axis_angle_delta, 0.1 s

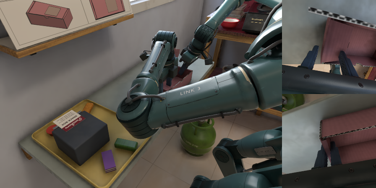R 451 -113 37, 36 2 -93, -4 100 0, 9. L 419 80 58, 7 -17 -98, 2 -98 18, 51. Base. Camera 68 621 475, 54 -61 -58, -76 -65 -2

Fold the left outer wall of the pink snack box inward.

right position: 0.0 0.0 -0.1; rotation: 0.04 -1.00 0.03 0.3; gripper: 0.4
left position: 0.0 0.1 -0.1; rotation: 0.15 -0.99 0.06 0.4; gripper: 5.0
